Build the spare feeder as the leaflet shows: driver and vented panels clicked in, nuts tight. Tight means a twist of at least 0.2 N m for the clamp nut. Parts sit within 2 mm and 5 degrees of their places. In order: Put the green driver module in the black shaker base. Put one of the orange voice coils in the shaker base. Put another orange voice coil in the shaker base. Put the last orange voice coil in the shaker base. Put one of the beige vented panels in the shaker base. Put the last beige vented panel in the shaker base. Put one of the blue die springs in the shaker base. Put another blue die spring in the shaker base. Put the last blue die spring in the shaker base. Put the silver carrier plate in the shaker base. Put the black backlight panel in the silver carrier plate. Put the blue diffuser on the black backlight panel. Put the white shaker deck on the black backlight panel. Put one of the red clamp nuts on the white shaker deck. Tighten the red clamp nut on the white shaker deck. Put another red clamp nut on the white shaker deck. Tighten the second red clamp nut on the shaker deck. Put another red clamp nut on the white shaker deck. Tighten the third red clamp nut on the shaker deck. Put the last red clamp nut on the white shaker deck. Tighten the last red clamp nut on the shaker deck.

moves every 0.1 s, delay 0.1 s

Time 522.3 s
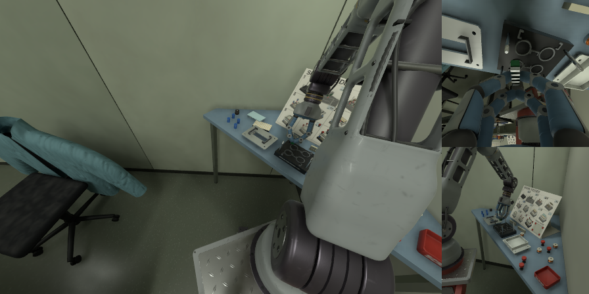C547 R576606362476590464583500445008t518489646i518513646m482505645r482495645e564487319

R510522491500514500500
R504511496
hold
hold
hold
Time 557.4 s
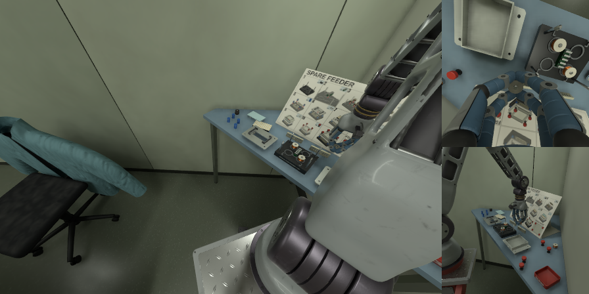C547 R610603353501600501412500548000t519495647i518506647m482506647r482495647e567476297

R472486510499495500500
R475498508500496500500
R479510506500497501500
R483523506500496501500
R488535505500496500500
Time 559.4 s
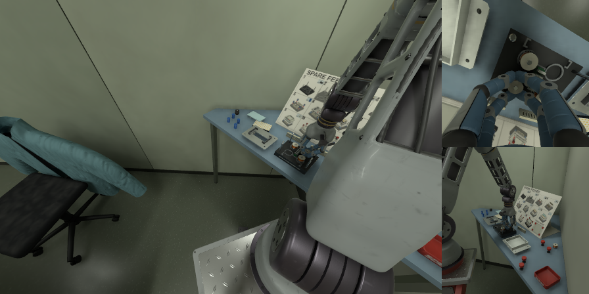C547 R592619358500600500406500534000t519495647i518506647m482506647r482495647e565481308

R500500500
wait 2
Rt500508496i500488494m500487494r500513494
Rt500501498i500496497m500496497r500504497
Rt500493499i500506499m500505499r500494499
Rt500491500i500509500m500509500r500490500
hold
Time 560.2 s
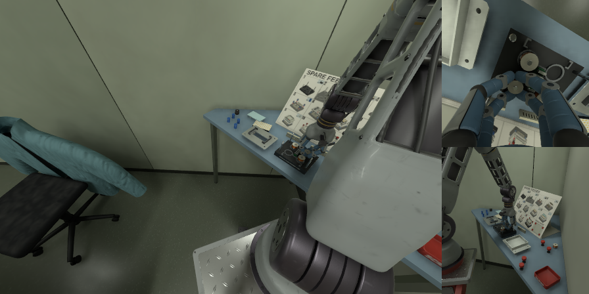C547 R592620358500600500406500534001t519491646i518508646m482508646r482492646e565481309

Rm500505501
Rr500498500
hold
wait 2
R501492500
R502478501
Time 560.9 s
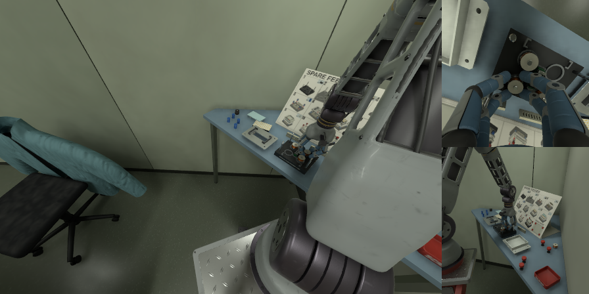C547 R592619358500600500406500534014t519485647i518515647m482515647r482485647e565481309

R504466500501501500500
R506463499501503500500
R514468495500507500500
R526477492500511500500
R537488487501515499500
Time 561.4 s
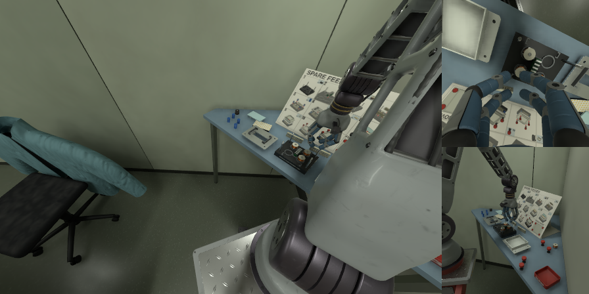C547 R597603357500600501409500541014t519485647i518515647m482515647r482485647e561475299

R544497483502520499500
R547504481502523499500
R548507480501524498500
R548509480501524498500
R548512479501525498500
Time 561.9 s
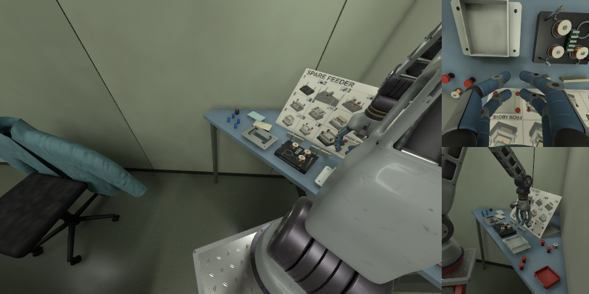C547 R620603348503600503431500572014t519485647i518515647m482515647r482485647e570476295

R549514479501525497500
R550515479501525497500
R550514480501525497500
R550513480500524497500
R549511481500523497500
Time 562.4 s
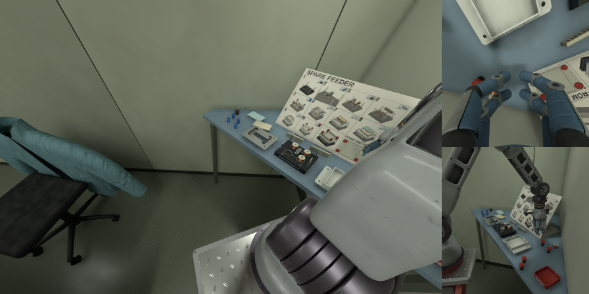C547 R647610338508600503470499595014t519485647i518515647m482515647r482485647e585483296

R548510480500522497500
R542512483500518497500
R532515487500513498500
R519514493500508499500
R508507497
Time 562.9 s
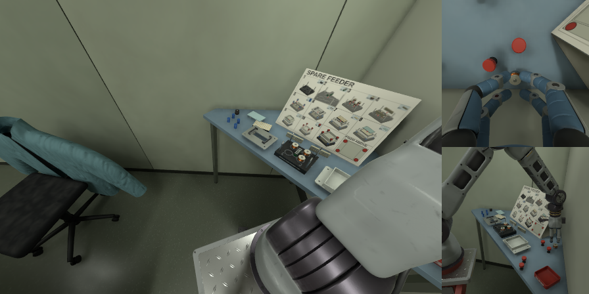C547 R668617330511599500502500600014t519485647i518515647m482515647r482485647e599491295

hold
R500499500500500499500
hold
hold
R501510501t500497500i500503500m500503500r500497500
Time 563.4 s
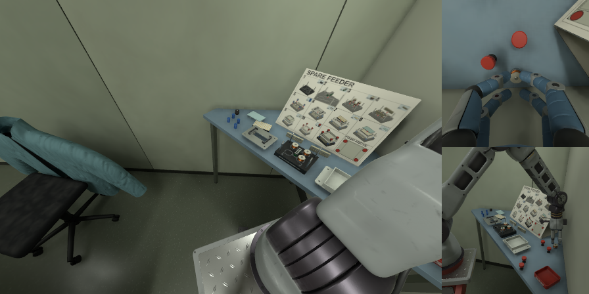C547 R669618330512599500503500600014t519485647i518515647m482515647r482485647e601492296

R502518501
R501520501m500503500
R500514500
R500508500
R500503500
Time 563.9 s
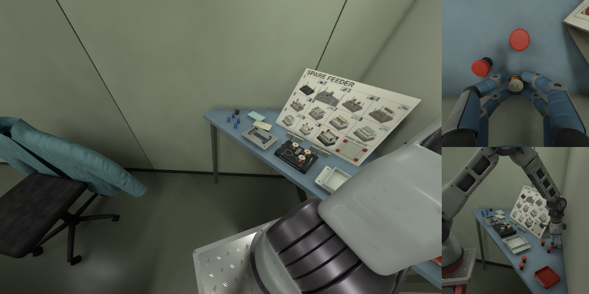C547 R670625330512599500503500600019t519482647i518518647m482518647r482482647e604496298

hold
hold
Rt500502500i500498500m500498500r500502500
Rt500505500i500495500m500495500r500505500
Ri500495500m500495500r500505500
Rt500505500i500495500m500494500r500505500
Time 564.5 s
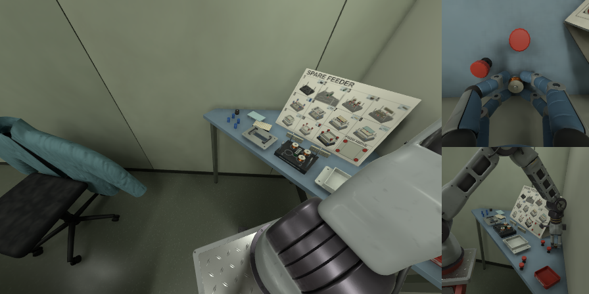C547 R670626330512599500503500600014t519486647i518515647m482515647r482485647e604496298

Rt500505500i500495500m500494500r500505500
Rt500505500i500495500m500494500r500505500
Rt500505500i500495500m500494500r500505500
Rt500505500i500494500m500495500r500506500
R500499500t500503499i500495498m500495498r500504498
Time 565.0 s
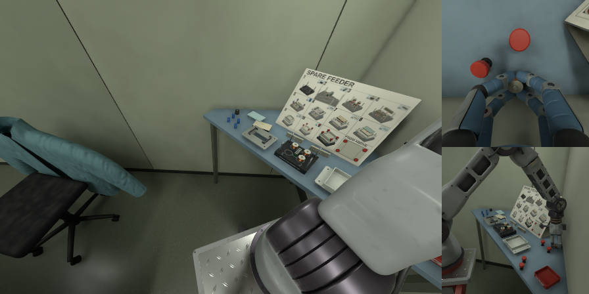C547 R670626330512599500503500600000t519493647i518508647m482508647r482492647e604496298

R500497500t500507497i500490495m500490495r500510495
R500492500t500510495i500485493m500484493r500515493
R499484500t499509496i500487494m500487494r500513494
R498479500r500512495
R499485500m500487494r500513494
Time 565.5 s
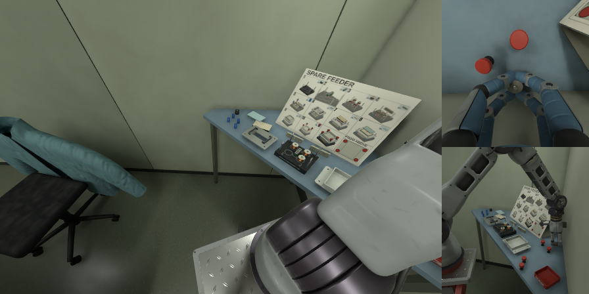C547 R670621330512599500503500600000t519495646i518506646m482505647r482494646e603495297

Rt500510495i500486493m500486493r500514493
R500499500
hold
R499497501t500509496r500514494
R495487503500497500500
R487476506500494500500
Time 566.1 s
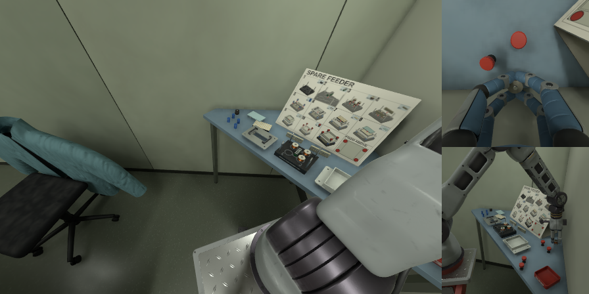C547 R669618330512599500503500600000t519495646i518506646m482505647r482494646e601493296

R474473510500490500500
R462476514500487500500
R454481515500484500500
R450485515500483501500
R449489516500482501500
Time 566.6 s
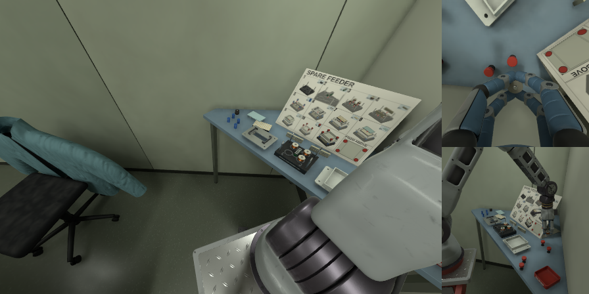C547 R654607335513599502484500599000t519495646i518506646m482505647r482494647e587483294

R449492518500481501500
R448494518500480501500
R448494517500480501500
R450495516500480500500
R452495516500480500500
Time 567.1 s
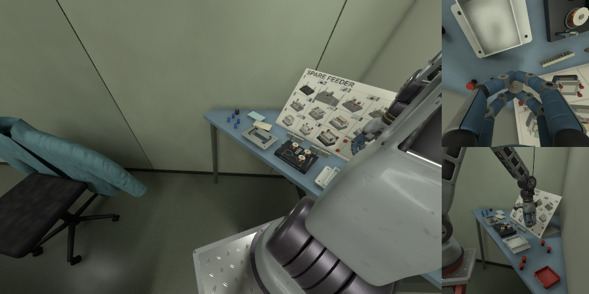C547 R626602344510599506451500587000t519495646i518506646m482505647r482494647e570475292

R451494517500480501500
R449494518500480501500
R447496517500481501500
R447499517500482501500
R448505516500482501500
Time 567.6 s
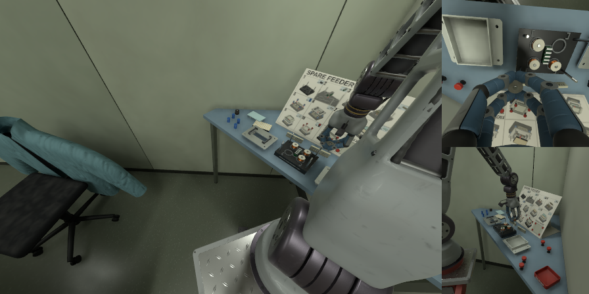C547 R599600352508599509423501564000t519495646i518506646m482505647r482494647e558472289

R450512515500483501500
R457518513500485501500
R466523511500488501500
R479527507501491501500
R489528503500494501500
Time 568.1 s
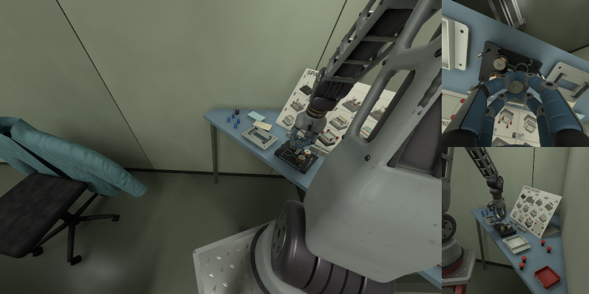C547 R575607359505599510408501540000t519495646i518506646m482505647r482494647e552472295

R496518501500496500500
hold
hold
hold
hold
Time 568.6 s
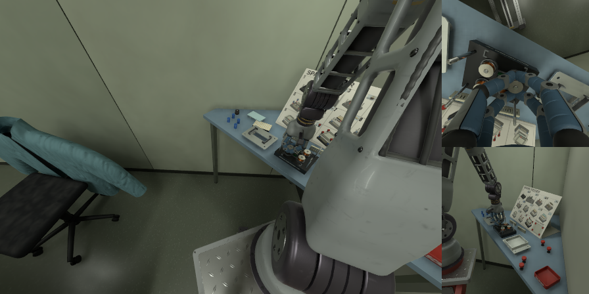C547 R572614360504599511406500534000t519495646i518506646m482505647r482494647e553475301

hold
R501505500
R502509500
R502510501
R501507501
R500506501
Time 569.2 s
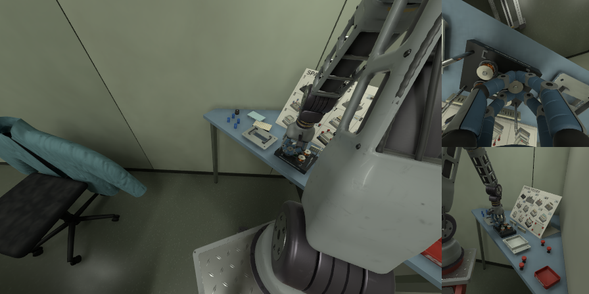C547 R573618360504599511406500534000t519495646i518506646m482505647r482494647e554476304

R500505500
hold
hold
hold
Rt500508496i500488494m500488494r500512494
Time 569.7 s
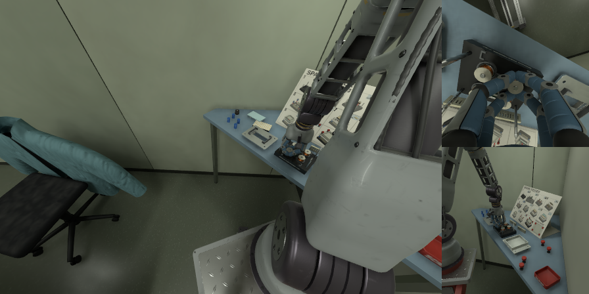C547 R573619360504599511406500534000t519495646i518506646m482505647r482494647e554477306

Rt500501498i500496497m500497497r500504497
R501501501t499493500i500506500m500506500r500494500
Rt499491500i500509500m500509500r500491500
R500500500i500508501
Ri500506501
Ri500502500
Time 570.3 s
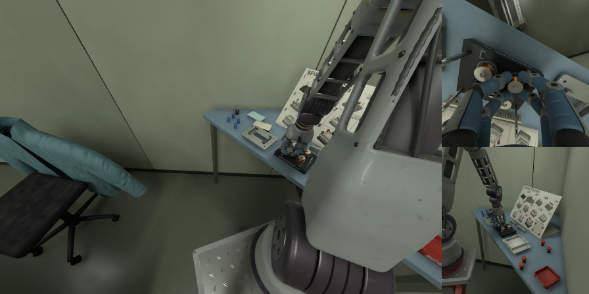C547 R573620360504599511406500534011t518486646i518513646m482513646r482487646e555477306

Ri500501500
hold
hold
R501491500
R501476500
R501463502501505500500
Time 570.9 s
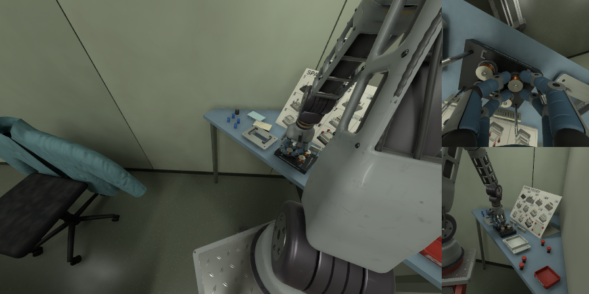C547 R573617360504599511406500534014t518485646i518515646m482515646r482485646e554477305

R502460505503513499500
R506465511504523498500
R511474516504531497500
R515483521504536496500
R517490523505538495500
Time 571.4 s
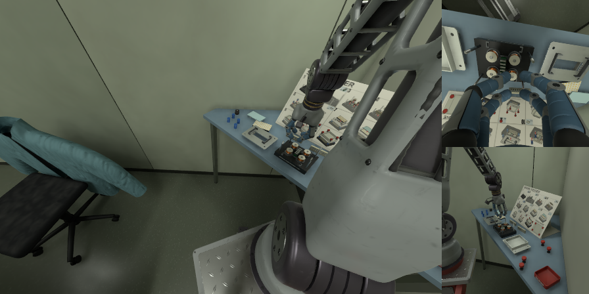C547 R577600365512598513424500565014t518485646i518515646m482515646r482485646e550472293

R517496524504538494500
R517500523503538494500
R517504523502538493500
R518507523502538493500
R517511522501538492500
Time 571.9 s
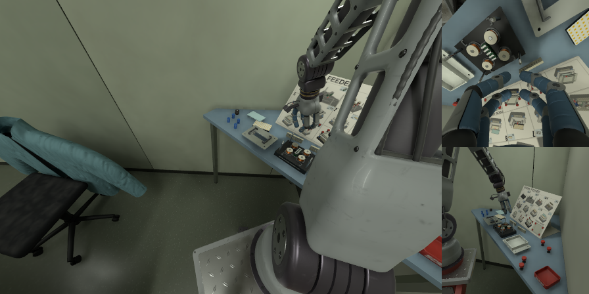C547 R586599378529595504483501599014t518485646i518515646m482515646r482485646e550476304

R516515520500538493500
R513522519498537493500
R510528516498537493500
R506532513497534494500
R504532508498528495500
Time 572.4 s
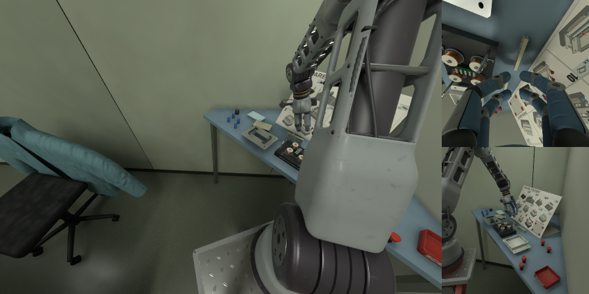C547 R593609387536591479549500587014t518485646i518515646m482515646r482485646e554490327

R503526505498518497500
R501512502499508499500
hold
hold
hold
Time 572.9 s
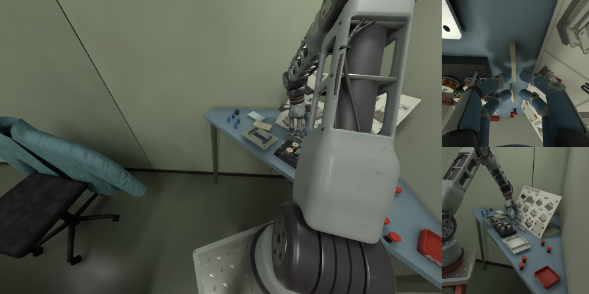C547 R594618388533589469567500574014t518485646i518515646m482515646r482485646e557500338

R499508499t500496500i500504500m500504500r500496500
R499516499
R499517499
R499513499m500502500
hold
